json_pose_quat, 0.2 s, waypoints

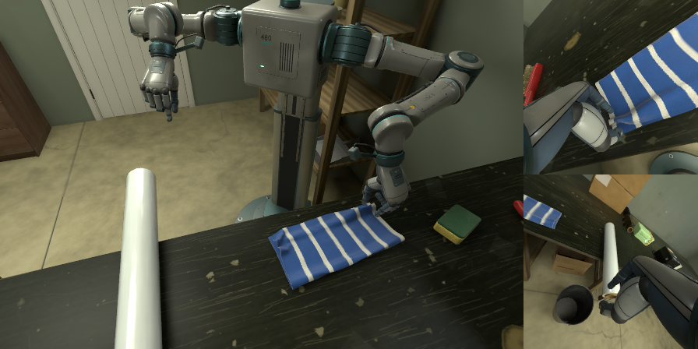R 467 -148 1016, 0 1 -100, 94 35 0, 11, tips 15 26 122, 15 68 123, 6 36 87, -8 31 78, -18 32 70. L 387 401 850, -17 -26 -95, -50 -80 31, 14, tips 15 -24 121, 15 -71 123, 6 -36 85, -9 -31 76, -18 -32 66. Camera 950 369 1410, -65 -34 -68, -46 89 0
{"right": {"position": [0.467, -0.148, 1.016], "rotation": [0.002, -0.572, -0.820, -0.003], "gripper": 0.011, "thumb": [0.015, 0.026, 0.122], "index": [0.015, 0.068, 0.123], "middle": [0.006, 0.036, 0.087], "ring": [-0.008, 0.031, 0.078], "little": [-0.018, 0.032, 0.070]}, "left": {"position": [0.387, 0.401, 0.850], "rotation": [0.152, 0.949, -0.274, -0.047], "gripper": 0.014, "thumb": [0.015, -0.024, 0.121], "index": [0.015, -0.071, 0.123], "middle": [0.006, -0.036, 0.085], "ring": [-0.009, -0.031, 0.076], "little": [-0.018, -0.032, 0.066]}}

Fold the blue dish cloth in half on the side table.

{"right": {"thumb": [0.015, 0.027, 0.122], "ring": [-0.008, 0.031, 0.077]}, "left": {"position": [0.387, 0.402, 0.861], "rotation": [0.173, 0.933, -0.310, -0.059], "gripper": 0.013, "thumb": [0.015, -0.026, 0.122], "middle": [0.006, -0.036, 0.087], "ring": [-0.009, -0.032, 0.078], "little": [-0.018, -0.033, 0.071]}}
